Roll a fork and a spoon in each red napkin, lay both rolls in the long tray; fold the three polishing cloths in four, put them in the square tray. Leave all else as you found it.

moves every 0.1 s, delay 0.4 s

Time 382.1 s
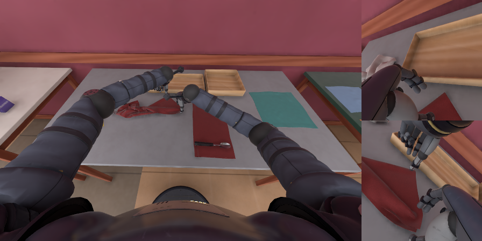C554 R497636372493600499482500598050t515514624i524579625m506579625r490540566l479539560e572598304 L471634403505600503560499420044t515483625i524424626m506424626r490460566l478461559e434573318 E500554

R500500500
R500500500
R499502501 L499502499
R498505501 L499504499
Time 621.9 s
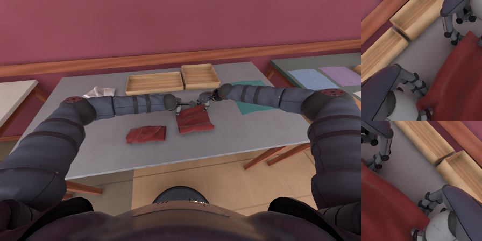C554 R532644380494600498451499587023t515527624i524565625m506565625r490540566l479539560e597563307 L494644369506600501489501401020t515473624i524438626m507438625r490460566l479461559e416575314 E500554

Rt500504500i500494500m500495500 Lt500495500i500506499m500505500
Rt500504500i500494500m500495500 Lt500495500i500507499m500505500
Rt500504500i500494499m500495500 Lt500495500i500506499m500505500
Rt500504500i500493499m500495500 Lt500493500m500506500
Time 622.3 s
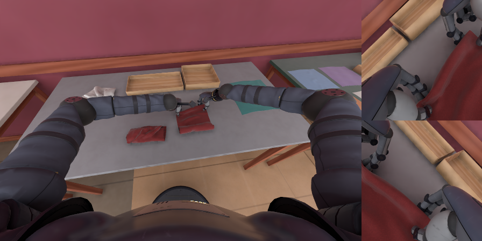C554 R532644380494600498451499587014t515530624i524559626m506559625r490540566l479539560e597563307 L494644369506600501489501401010t515469624i524444626m507444625r490460566l479461559e416575314 E500554

Rt500505500i499494499m500494500 Lt500495499i499502499m499502499
R500500500t499505500m500495500 L500500499t500489497i498505498m499505497r500500499l500500499
R500497499501500500500t499507500e502495500 L500498498t501484495i497508497m499507496r500500497l500500497
R500493497t500506498m500497498 L500494498501500501500
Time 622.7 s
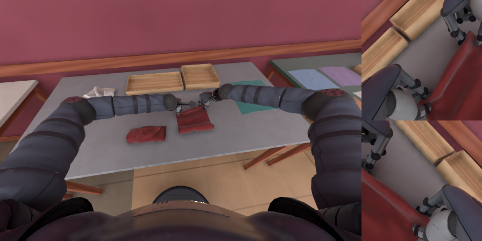C554 R532644380494600498451499587004t515534624i524553626m506553626r490540566l479539560e597563307 L494643369506600501489501401002t515467625i525450626m507449626r490460566l479461559e416575314 E500554

R500489496502500500500t500511497i498494498m499494497r500500498l500501498 L500490497502500501500r500500497l501500497
R500487496t501515495i498492497m499492496r500500497l501500497 L500487497502500500500r500500497e498491501
R500487496502500500500r500500497l501500497 L501488496502500500500l501499498
R500487496502500500500r500500497l501501497 L501489496502500500500r500500497l500500498
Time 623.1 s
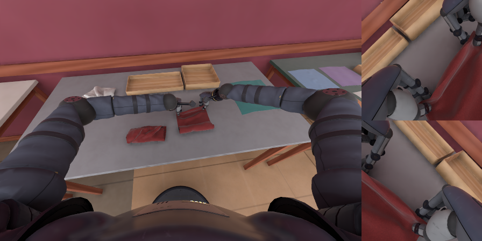C554 R532642380494600499451498587000t515535626i524549625m507549627r490540566l479539560e598562307 L494642369506600501489501401001t515465625i525450626m507450626r490460565l479461558e415575314 E500554

R500489496502500501500r500500497l501500498 L500489497502501501500l500500498
R501490497r500500497l500500498 L500490498r500499497l500500498
R500492498501500500500r500500497l500500498 L500493498501500500500l500499498
R499495499l500500498 L500496498r500499498
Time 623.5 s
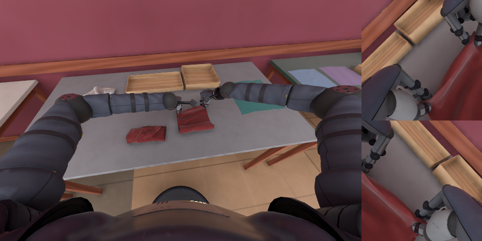C554 R532638378494600502451496587000t516536625i525548625m507549626r490540563l479539557e600559306 L494638368505600504489504401000t515465625i525451625m507450626r490460561l479460555e414573314 E500554

R500498499r500501497l500501498 Lr500499498l500499499
Rl500501498 Ll500499499
Lr499499499
Rr500501499l500501499 Lr499498499
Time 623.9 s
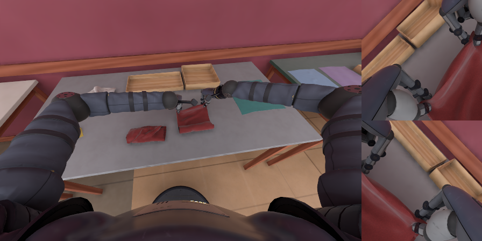C554 R532633377493600504451493587000t515536625i525548625m507549627r490540559l479540554e603558304 L494634366505600506488507401000t515465625i525451625m507450626r490459558l479460552e413571314 E500554

R500499499 L500498498
R500496495501500500500r499502499 L500496496501500500500r500499500
R501492491 L501493493
R502489489501501500500 L502491489501501500500
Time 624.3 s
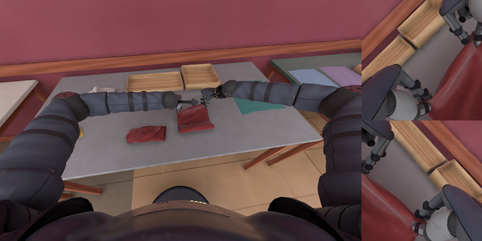C554 R532633376493600504451493587000t515536625i525548625m507549627r490541557l478541552e603557304 L494634366505600506489507401000t515465625i525451625m507450626r490458556l478459551e413571314 E500554

R502488488501501501500 L502490488502501501500
R501488487501500501500 L501490489
R501489486501501500500 L501491489501501500500
R502490486502501501500 L502492488e497495500
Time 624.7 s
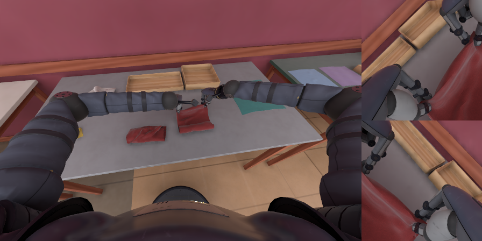C554 R532630374493600505451492587000t515536625i525547625m507549627r490543556l478541551e605557302 L495631364505600507488508401000t515465625i525451625m507450626r490457556l478458551e413571314 E500554

R502492485502501502500 L502492487502499499500e498497500
R502493484501502502500 L502494486e498498500
R503494484500503502500 L502496485502499499500
R503495484501503502500 L502495486502499498500
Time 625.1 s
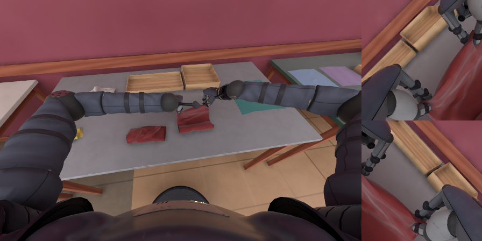C554 R533625368493599507453490587000t515536625i525547625m507549627r490543556l478541551e610556298 L496627359505599509487510401000t515465625i525451625m507450626r490457556l478458551e411569314 E500554

R502495483501502502500 L502495485502499498500
R502494483501502502500 L501495485502498498500
R502495484501502502500 L502496486
R503498483501502502500e508500489 L502498486502499499500
